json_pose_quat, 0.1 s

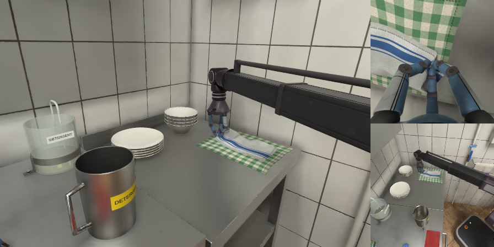R 960 272 876, -10 -5 -99, 89 45 -11, 0, tips 0 -12 147, 5 2 149, -5 3 149. Camera 60 466 1254, 94 -5 -35, -4 -100 2
{"arm": {"position": [0.960, 0.272, 0.876], "rotation": [0.031, -0.522, -0.851, 0.046], "gripper": 0.000, "thumb": [0.000, -0.012, 0.147], "index": [0.005, 0.002, 0.149], "middle": [-0.005, 0.003, 0.149]}}

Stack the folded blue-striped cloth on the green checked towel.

{"arm": {"position": [0.960, 0.272, 0.892], "gripper": 0.007, "thumb": [0.000, 0.001, 0.141], "index": [-0.014, -0.008, 0.136], "middle": [0.015, -0.008, 0.136]}}
